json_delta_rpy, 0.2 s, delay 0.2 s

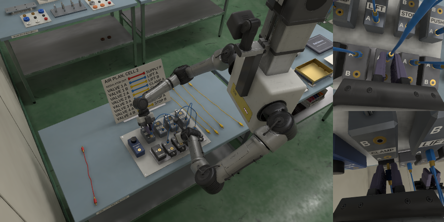R 489 -202 88, -18 62 -76, -96 -29 0, 14. L 334 -129 90, 18 -62 -77, -96 -29 0, 14. Base. Camera 721 768 1422, -21 -62 -76, -96 27 4

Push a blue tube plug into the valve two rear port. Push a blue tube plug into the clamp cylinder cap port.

{"right": {"position": {"x": 0.1, "y": -0.2, "z": -5.4}, "grip": 0.12}, "left": {"position": {"x": 0.2, "y": 0.0, "z": -5.4}, "grip": 0.12}}
